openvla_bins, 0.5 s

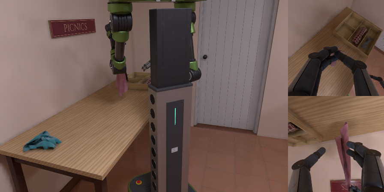R 16 -242 1885, -63 53 56, -50 28 -82, 53, tips 0 -36 146, 12 34 146, -12 34 147. L -207 -428 1880, -10 50 86, 97 -14 19, 0, tips 0 5 144, 12 -4 148, -12 0 145. Base. Camera 726, -3 -94 -34

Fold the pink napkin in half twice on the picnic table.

128 128 128 128 128 128 107 128 128 128 128 128 128 128 128 128 131 127 126 105 103 80 0 128 128 128 128 128 128 128 128 128 128 128 128
